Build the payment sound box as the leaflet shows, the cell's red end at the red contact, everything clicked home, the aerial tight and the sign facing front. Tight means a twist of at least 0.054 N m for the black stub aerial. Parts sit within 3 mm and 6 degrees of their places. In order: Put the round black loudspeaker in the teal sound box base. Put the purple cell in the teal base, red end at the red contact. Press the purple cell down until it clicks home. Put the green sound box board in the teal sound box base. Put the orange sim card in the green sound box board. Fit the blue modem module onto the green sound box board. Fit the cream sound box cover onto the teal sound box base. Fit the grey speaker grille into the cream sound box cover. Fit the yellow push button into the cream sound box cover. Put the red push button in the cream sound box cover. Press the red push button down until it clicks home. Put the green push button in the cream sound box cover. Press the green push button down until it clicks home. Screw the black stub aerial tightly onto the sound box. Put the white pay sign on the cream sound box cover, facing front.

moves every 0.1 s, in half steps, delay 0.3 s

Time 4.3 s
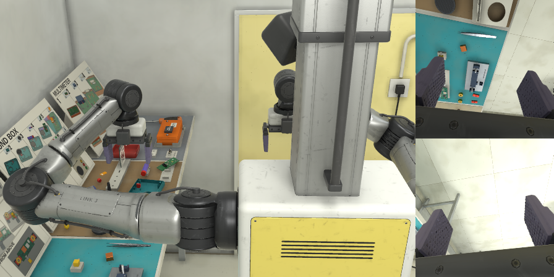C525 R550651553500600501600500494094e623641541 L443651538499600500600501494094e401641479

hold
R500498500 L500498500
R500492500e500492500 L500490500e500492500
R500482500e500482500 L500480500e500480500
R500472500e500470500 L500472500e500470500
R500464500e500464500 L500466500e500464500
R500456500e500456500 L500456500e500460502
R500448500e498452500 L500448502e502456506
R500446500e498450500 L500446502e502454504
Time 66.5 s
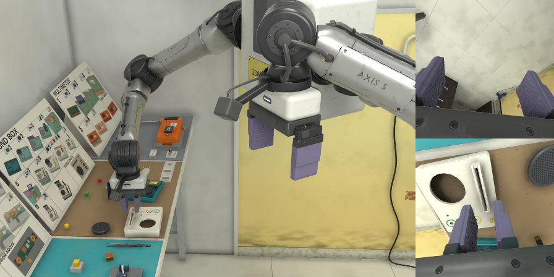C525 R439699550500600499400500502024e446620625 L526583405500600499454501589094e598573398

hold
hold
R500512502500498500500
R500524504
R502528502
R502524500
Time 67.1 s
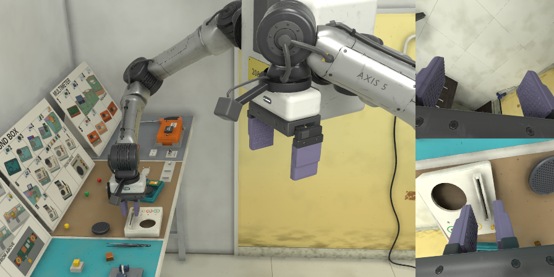C525 R439701550500600499400500501024e446621624 L526583405500600499454501589094e598573398

R500518498
R500512500
hold
hold
R500500500500500500476
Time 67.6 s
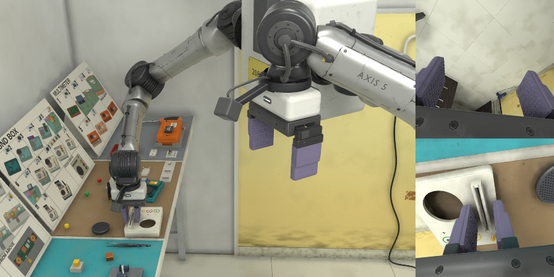C525 R440706550500600499400500501024e447624623 L526583405500600499454501589094e598573398

hold
hold
hold
hold
hold
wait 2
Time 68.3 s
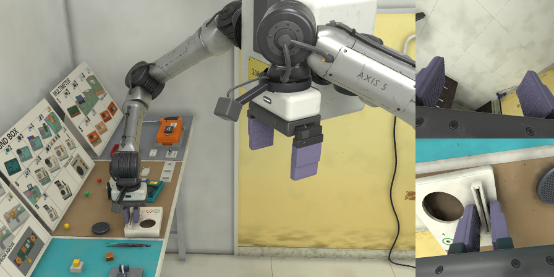C525 R440706550500600499400500501009e447624623 L526583405500600499454501589094e598573398

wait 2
R498478506
R496456518500502500500
R491452550500508500500
R489464582500512500500
R490472602500514500500
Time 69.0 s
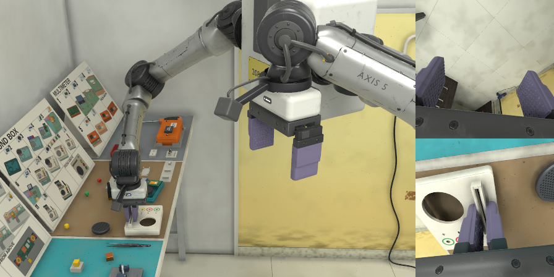C525 R439702552500600499400500501008e446621625 L526583405500600499454501589094e598573398

R488476604500514500500
R486476604500514498500e523442580
R488476604500514498500
R486478604500514500500
R488486596500512500500
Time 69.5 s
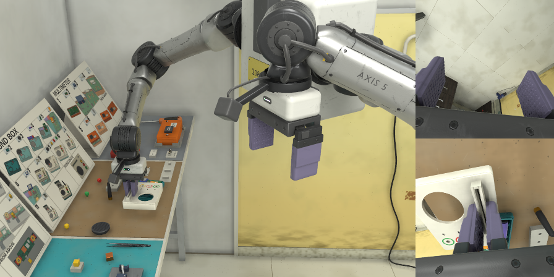C525 R436693579500600499401500514008e452610646 L526583405500600499454501589094e598573398

R491512574500510500500
R493536550500506500500
R496546524
R498540508500502500500
R498526502
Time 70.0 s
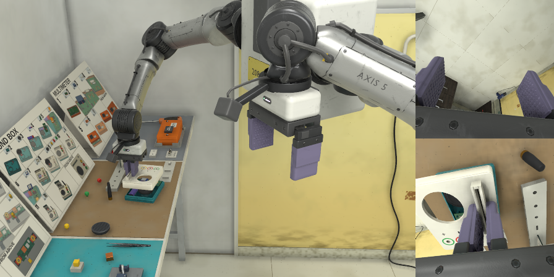C525 R434695597500600499403500522008e458600658 L526583405500600499454501589094e598573398

R500512502
hold
R500500500
hold
hold
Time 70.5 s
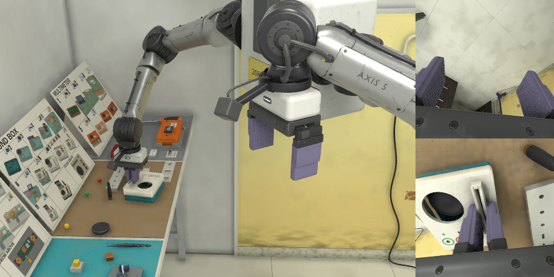C525 R434701599500600498403500523008e458603657 L526583405500600499454501589094e598573398

R500502500
R500506502502500500500
R502508502
R502508502
R500506502
hold
R500500500
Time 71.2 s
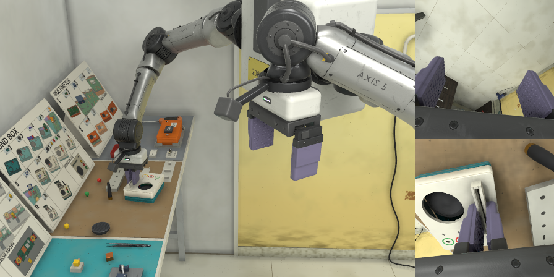C525 R434702599500600499403500523008e458604656 L526583405500600499454501589094e598573398

hold
R500500500
R500502500
R500506500
R500510500
R500510500
R500510500
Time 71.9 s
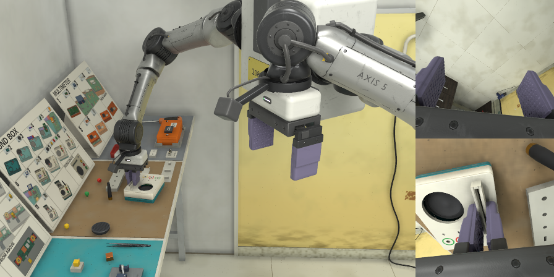C525 R434703599500600499403500523008e458605656 L526583405500600499454501589094e598573398

R502508500
R502506500500500502514
R502506500500500500509
hold
hold
hold
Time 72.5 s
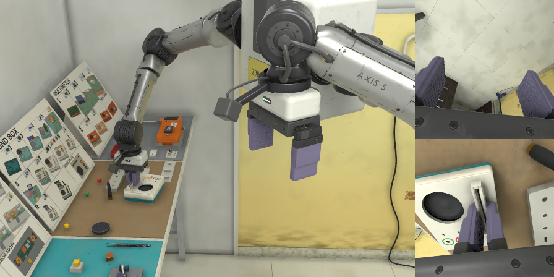C525 R434703599500600499403500523008e458605656 L526583405500600499454501589094e598573398

R502504500
R502492498
R502472496
R494460476500500502540
R483466446500502500540
R475484416500504500540
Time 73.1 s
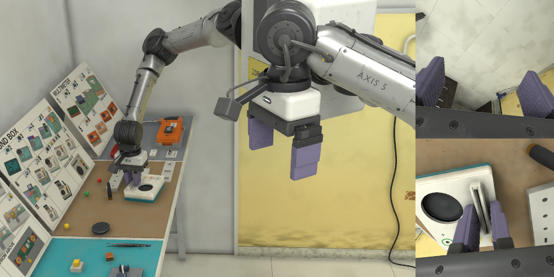C525 R434702599500600499403500523017e458604657 L526583405500600499454501589094e598573398

R470500404500504500540e463534437
R466510405500504500540e461538425
R464514407500504500540
R464516403500504500500
R464514399500504500500
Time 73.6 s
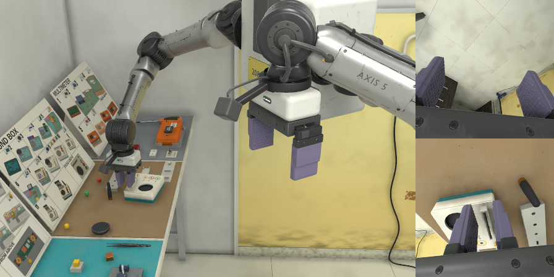C525 R429697582500600499403500525032e451609645 L526583405500600499454501589094e598573398

R466514399498504500500
R468510405498504500500
R475512422500504500500
R483518446
R493518470
